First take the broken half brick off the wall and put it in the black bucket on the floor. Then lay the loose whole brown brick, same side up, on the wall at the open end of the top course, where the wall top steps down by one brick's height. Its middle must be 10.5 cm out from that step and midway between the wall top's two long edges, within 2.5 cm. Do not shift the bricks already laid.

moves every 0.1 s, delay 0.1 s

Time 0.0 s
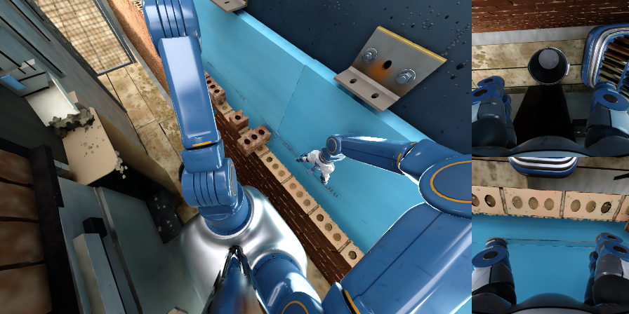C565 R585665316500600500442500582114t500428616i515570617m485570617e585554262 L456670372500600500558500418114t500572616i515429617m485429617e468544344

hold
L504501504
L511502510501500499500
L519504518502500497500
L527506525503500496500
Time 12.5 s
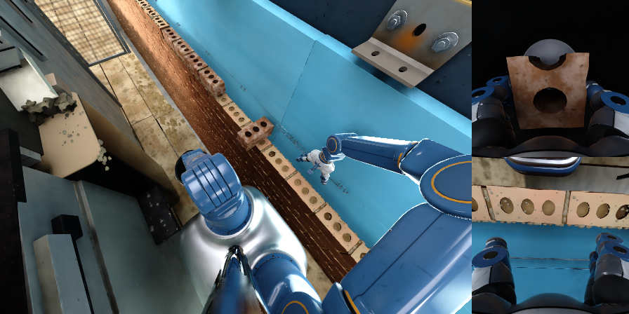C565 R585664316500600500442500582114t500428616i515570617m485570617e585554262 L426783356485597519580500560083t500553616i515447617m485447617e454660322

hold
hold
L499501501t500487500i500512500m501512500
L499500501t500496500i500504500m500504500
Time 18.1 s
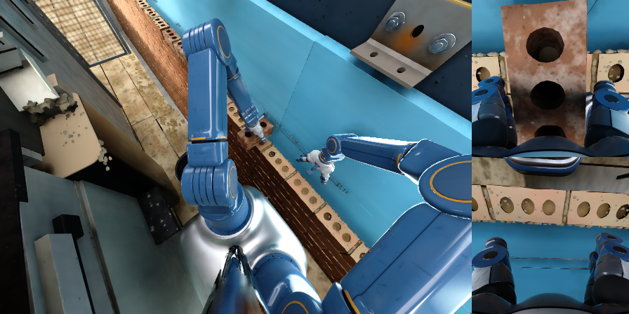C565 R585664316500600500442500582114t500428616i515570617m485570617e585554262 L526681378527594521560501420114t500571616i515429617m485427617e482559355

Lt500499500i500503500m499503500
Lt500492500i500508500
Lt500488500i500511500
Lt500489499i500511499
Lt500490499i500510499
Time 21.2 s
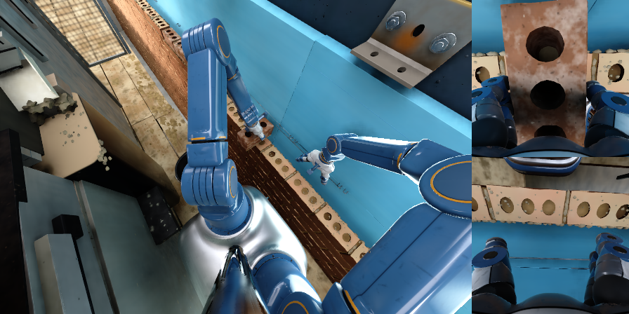C565 R585664316500600500442500582114t500428616i515570617m485570617e585554262 L526681378527594521560501420109t500565616i515436617m486430618e481559355

Li500496500m498496498
Lt500501500
L500499500m499500499
L499498501m499501500
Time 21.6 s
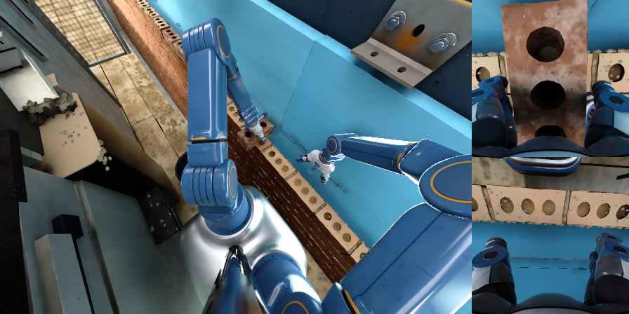C565 R585665316500600500442500582114t500428616i515570617m485570617e585554262 L526680378527594521560501420114t500568616i515434617m485427617e482559355

L499498502m499501499
L500499502m499500499
Lm500499498
Lm500498497
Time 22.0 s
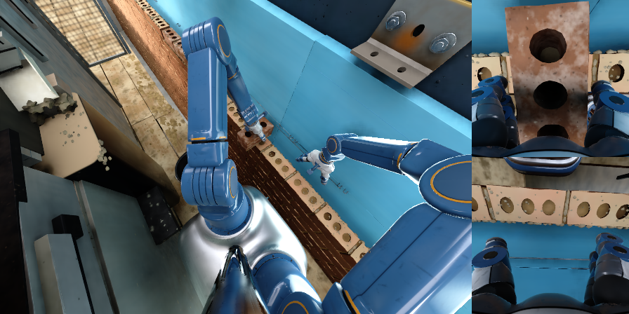C565 R585664316500600500442500582114t500428616i515570617m485570617e585554262 L526680378527594521560500420113t500568616i515434617m484430618e482558355

Lm500497496
Lm501498496
Lm501499499
Lm501500501
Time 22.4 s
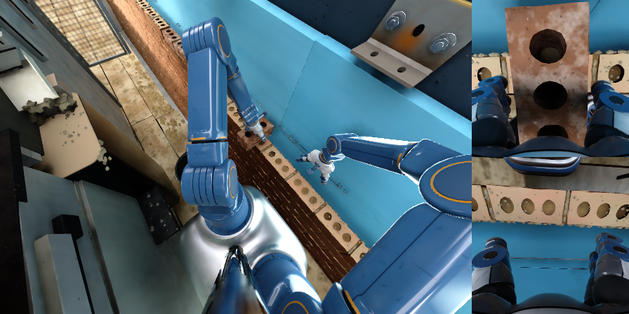C565 R585664316500600500442500582114t500428616i515570617m485570617e585554262 L526680378527594521560500420114t500568616i515434617m484429616e482558355

Lt500495500i500505500m500508502
Lt500490500i500511500m500515502
Lt500489500i500512500
Lt500489500i500511500m500511500
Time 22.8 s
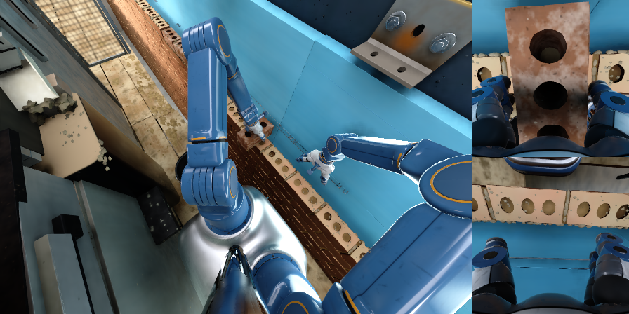C565 R585664316500600500442500582114t500428616i515570617m485570617e585554262 L526680378527594521560500420094t500559616i515443617m485441618e482558355

Lt500490500i500511500m500510500
Li500512500m500510500
L499499501t500503500i500499500m500511500
Lt500498500i500502500m500501500
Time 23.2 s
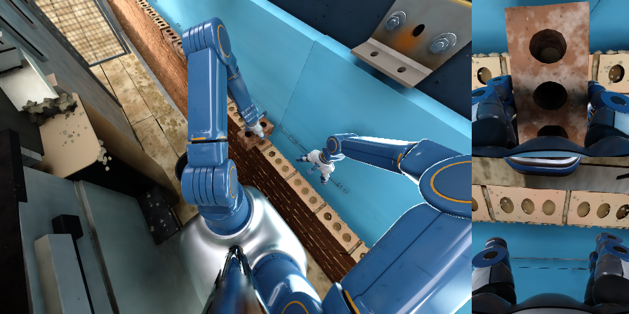C565 R585664316500600500442500582114t500428616i515570617m485570617e584554262 L526680379527594521560500420087t500558616i515447617m485448618e482558355

Lt500489500i500507500m500504500
L500499499t500480499i500513500m500509500
Lt500479499i500515500m500512500
Lt500479498i500517499m500514499
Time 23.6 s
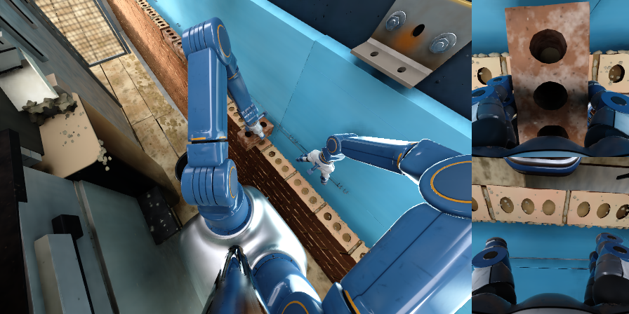C565 R585665316500600500442500582114t500428616i515570617m485570617e584554262 L526680378527594521560501420084t500554616i515447617m485447618e482558355

Lm500515499
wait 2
L499497500
L499495500
L499492500
L499490500
L499488500
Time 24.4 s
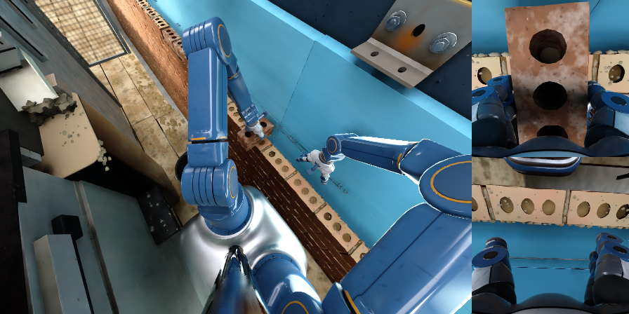C565 R585665316500600500442500582114t500428616i515570617m485570617e584554262 L526680378527594521560501420084t500554616i515448617m484447618e482558354

L499487499
L500487499
hold
hold
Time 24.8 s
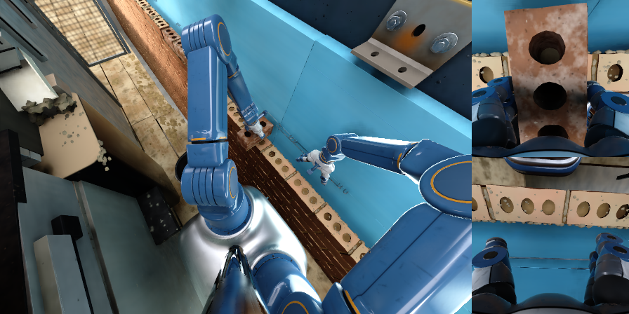C565 R585665316500600500442500582114t500428616i515570617m485570617e584554262 L526678378527594521560500420084t500554616i513447617m483447618e482556353

L498485498
hold
hold
L497500501500498500500
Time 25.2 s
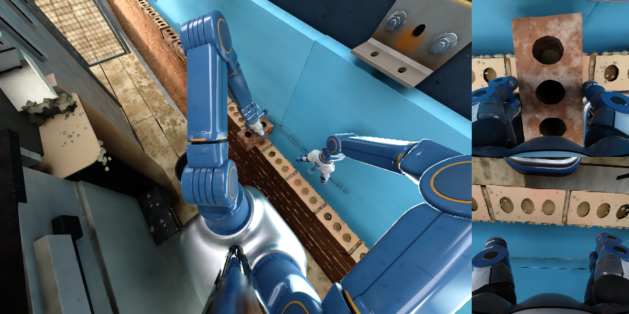C565 R585664316500600500442500582114t500428616i515570617m485570617e584554262 L526675378528594521560501420078t500551616i515455617m483447618e482553352

L495508504499495500500t500480498i499511499m502521498
L491508511500491501500
L487507519500486501500t500481498i499511499m500517499
L482507526501483502500t500483499i498506499m499512499
